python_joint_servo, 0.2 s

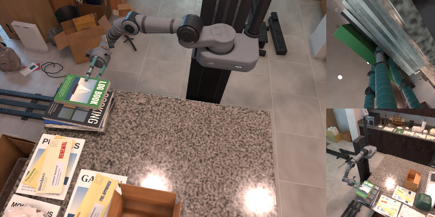R joints 73 25 90 53 47 115 -91, 341 -611 993, 100 -3 0, 0 1 -100, 37. Torso joints 817. Base. Camera 1024 -113 1933, -53 -9 -84, -18 98 0
arm.servo_j([1.272, 0.433, 1.575, 0.917, 0.822, 2.000, -1.581])
arm.gripper.move(0.037)
torso.move(0.817)
base.move(0.000, 0.000, 0.000)

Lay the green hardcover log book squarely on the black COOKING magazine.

arm.servo_j([1.271, 0.435, 1.573, 0.918, 0.822, 2.001, -1.580])
arm.gripper.move(0.072)
base.move(0.000, 0.000, -0.001)
